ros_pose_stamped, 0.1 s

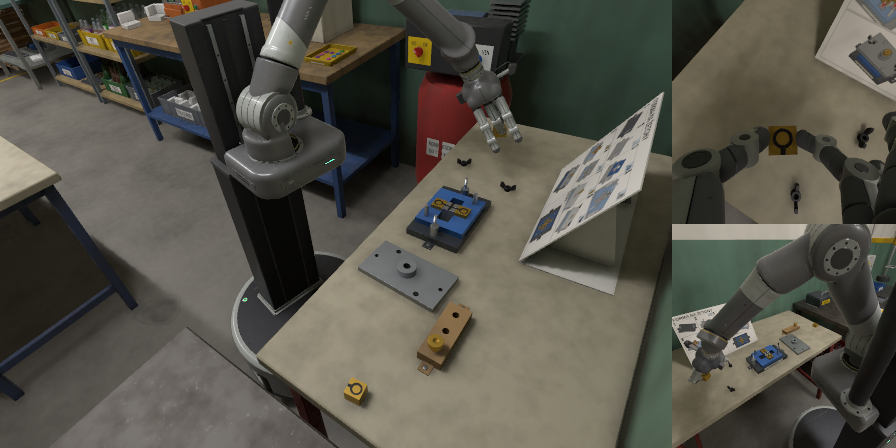R 357 582 118, 39 33 -86, 68 -74 3, 26, tips 0 -27 175, 30 111 167, 0 22 177, -30 111 168. Base. Camera 907 -425 725, -62 43 -66, 64 76 -10
pose: {position: {x: 0.3571, y: 0.5823, z: 0.1179}, orientation: {x: -0.896, y: -0.353, z: -0.254, w: 0.086}}
gripper: {position: 0.0258}
thumb: {thumb_x: 0.0000, thumb_y: -0.0271, thumb_z: 0.1751}
index: {index_x: 0.0303, index_y: 0.1108, index_z: 0.1675}
middle: {middle_x: 0.0000, middle_y: 0.0220, middle_z: 0.1772}
ring: {ring_x: -0.0303, ring_y: 0.1105, ring_z: 0.1678}
base: {forward: 0.0000, left: 0.0000, turn_left: 0.000}

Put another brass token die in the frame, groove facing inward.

pose: {position: {x: 0.3681, y: 0.5442, z: 0.1408}, orientation: {x: -0.871, y: -0.411, z: -0.248, w: 0.103}}
gripper: {position: 0.0108}
thumb: {thumb_x: 0.0000, thumb_y: -0.0095, thumb_z: 0.1685}
index: {index_x: 0.0303, index_y: 0.1028, index_z: 0.1725}
middle: {middle_x: 0.0000, middle_y: -0.0050, middle_z: 0.1662}
ring: {ring_x: -0.0303, ring_y: 0.1025, ring_z: 0.1728}
